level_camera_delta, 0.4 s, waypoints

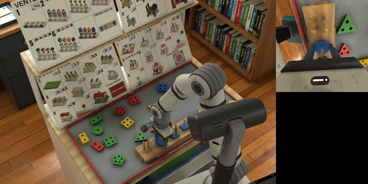R 60 1413 991, 0 100 0, -57 0 82, 50. Base. Camera 2299, -2 74 68, 100 3 0

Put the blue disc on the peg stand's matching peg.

R500500500500499500512 B500500500
